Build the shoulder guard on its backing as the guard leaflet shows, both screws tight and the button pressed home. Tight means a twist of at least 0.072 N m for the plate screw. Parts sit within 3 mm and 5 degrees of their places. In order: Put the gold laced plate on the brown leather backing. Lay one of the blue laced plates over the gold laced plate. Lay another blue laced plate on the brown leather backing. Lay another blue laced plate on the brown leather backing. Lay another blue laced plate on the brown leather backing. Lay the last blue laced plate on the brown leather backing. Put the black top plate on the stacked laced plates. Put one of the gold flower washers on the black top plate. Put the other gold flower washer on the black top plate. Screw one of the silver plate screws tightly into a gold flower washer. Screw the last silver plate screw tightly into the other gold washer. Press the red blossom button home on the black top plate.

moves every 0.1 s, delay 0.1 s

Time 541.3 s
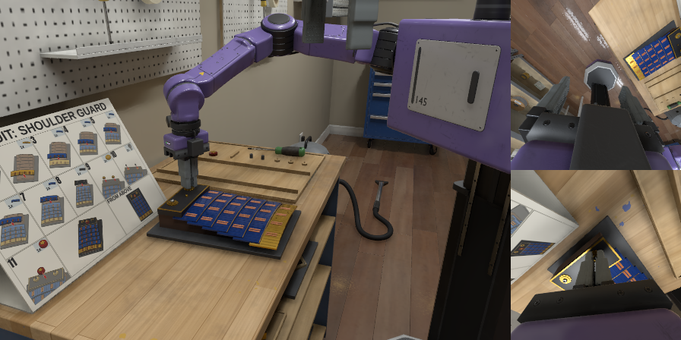C522 R463601477499600501579500562008e517516533 L526512380500600499464500593094e610457381

R500500500500549500500
R500500500500548500500
R500500500500548500500
R500500500500548501500
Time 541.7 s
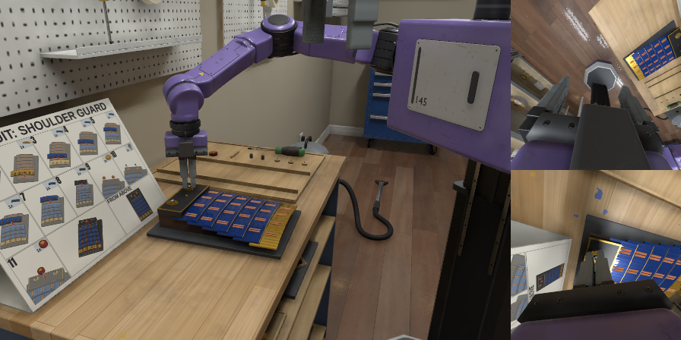C522 R463601476500600502600500506008e517517533 L526512380500600499464500593094e610457381

R500500500500548501500
R500500500500549500500
R500500500500540500500
R500500500500524500500
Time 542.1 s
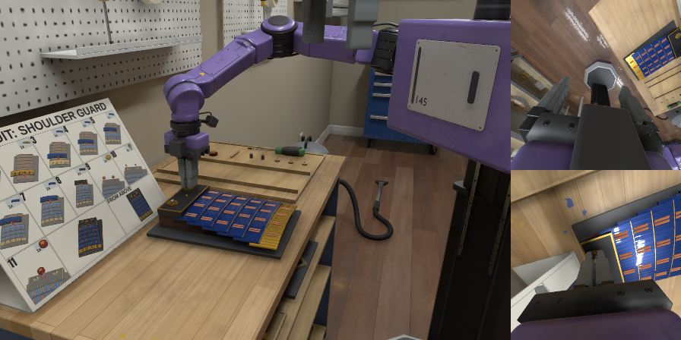C522 R463601476501600501586500449008e518517534 L526512380500600499464500593094e610457381

hold
hold
hold
R500500500500500500508
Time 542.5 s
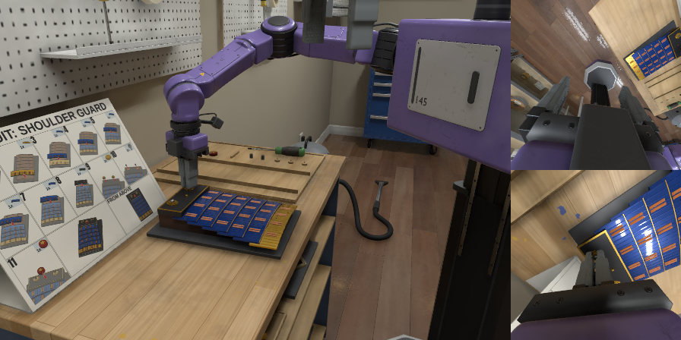C522 R463601476501600501578500438008e518518534 L526512379500600499464500593094e610457381

hold
hold
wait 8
R500500500500493500500
R500500500500481500500
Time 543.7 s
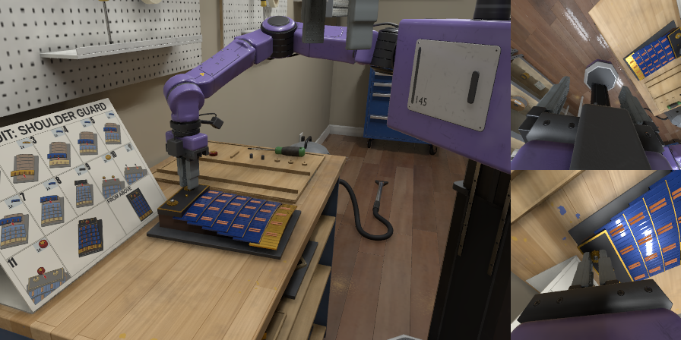C522 R463601476501600501579500438016e518518534 L526512379500600499464500593094e610457381

R500500500500469500500
R500500500500464500500
R500500500500462500500
R500499500500462500500
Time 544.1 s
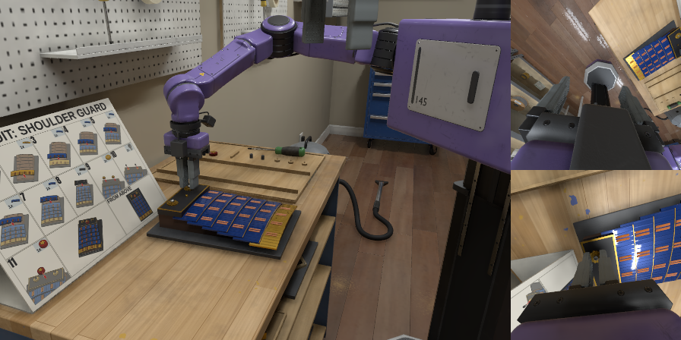C522 R463601476500600502595500470016e518517534 L526512379500600499464500593094e610457381

R500499500500462500500
R500499500500463500500
R500500500500463500500
R500500500500463500500
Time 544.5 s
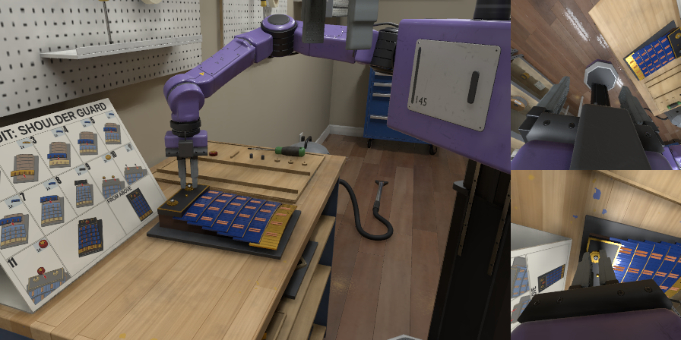C522 R463601476500600501599500516016e518517533 L526512379500600499464500593094e610457381

R500500499500462500500
R501500499500462500500
R501500500500462500500
R500500500500463500500
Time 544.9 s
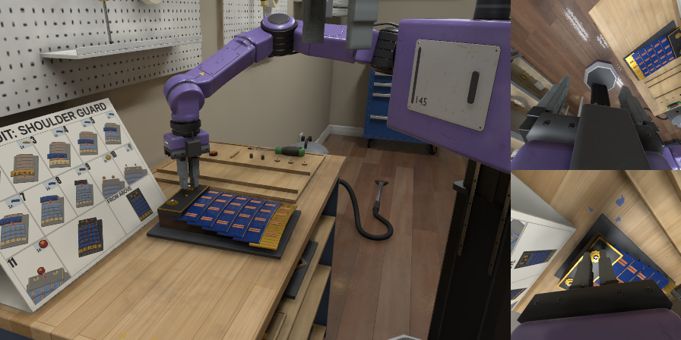C522 R463601476499600501581500559016e517516533 L526512379500600499464500593094e610457381

R500500500500463500500
R500500500500463500500
R500500500500462500500
R500499500500462500500
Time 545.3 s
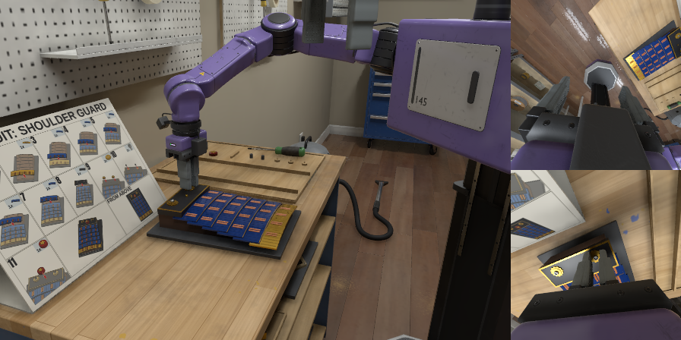C522 R463601477499600501547500589016e518516533 L526512379500600499464500593094e610457381

R500499500500462500500
R500500500500463500500
R500500500500463500500
R499500500500463500500
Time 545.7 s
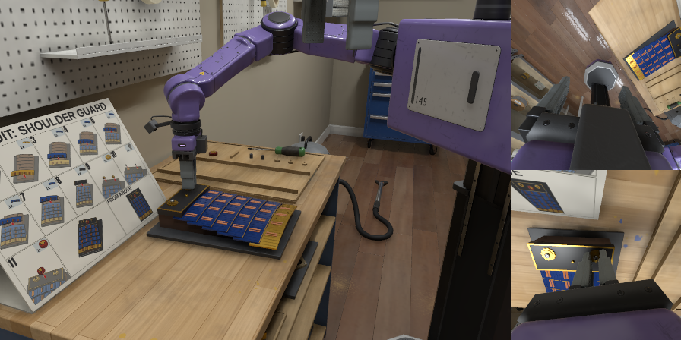C522 R463601477499600500502500600016e518515533 L526512379500600499464500593094e610457381

R500499500500462500500
R500500500500462500500
R500500500500462500500
R500500500500463500500
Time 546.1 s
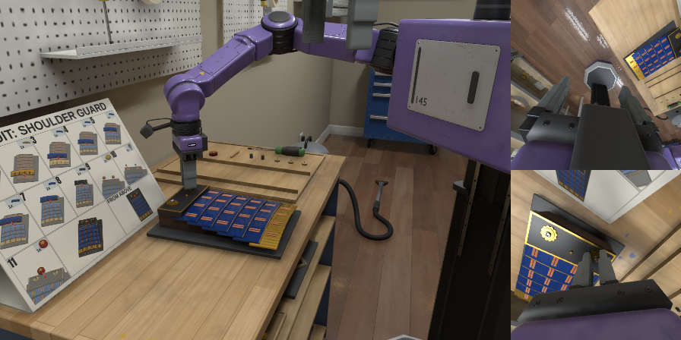C522 R463601477499600499456500590016e518515533 L526512379500600499464500593094e610457381

R500500500500463500500
R501500500500470500500
R501500500500482500500
R500500500500493500500
